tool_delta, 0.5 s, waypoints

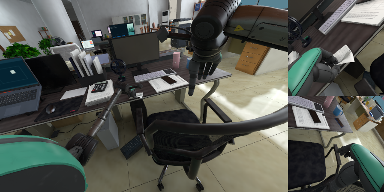R 159 198 312, 0 100 0, 51 0 86, 96, tips 15 -12 123, 21 106 124, 4 106 125, -13 107 122, -28 104 102. L -130 457 597, 4 99 10, -5 10 -99, 0, tips 21 -54 118, 21 -68 126, 4 -67 125, -13 -67 122, -28 -68 109. Camera 1222, -7 60 80, 99 12 0

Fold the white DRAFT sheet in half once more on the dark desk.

R500501500 L501496496465501500500t501496498i500503500m500500500l500500500
